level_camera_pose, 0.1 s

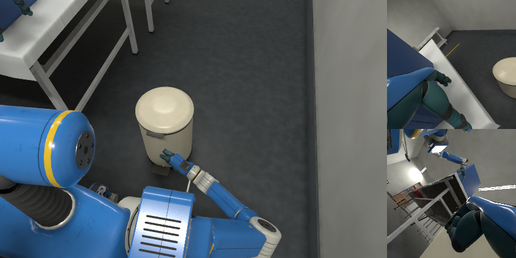R -107 955 487, -72 41 56, -38 -91 18, 0, tips 21 44 80, 18 47 124, 6 44 74. L -460 415 593, 0 100 0, -24 0 -97, 96, tips 15 12 123, 21 -106 124, 4 -106 125. Base. Camera 1220, 2 84 55, 100 -3 0
R473739372428541556462409518000t500500500i500500500m500500500 L385604398500600500476500403096t500500500i500500500m500500500 B500500500

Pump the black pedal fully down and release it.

R472746372433553551450416521000t500501500i500501501m500499500
